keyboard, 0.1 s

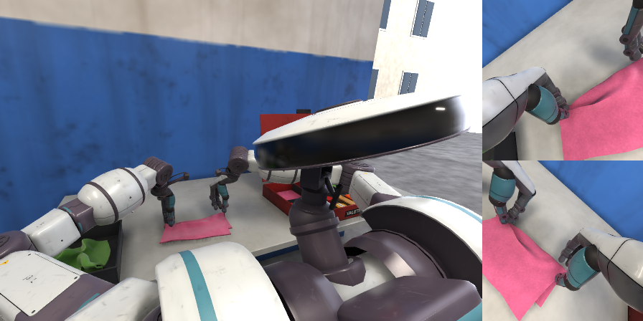R -79 480 912, 6 99 -12, -62 13 77, 29, tips 21 33 153, 30 83 154, 6 83 155. L -280 511 842, 15 96 -22, 33 -26 -91, 0, tips 21 -43 154, 29 -56 152, 6 -62 155. Base. Camera 1361, 1 28 96, 100 -2 0

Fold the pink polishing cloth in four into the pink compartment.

R> d4 f1 s8 i2 q3 j1
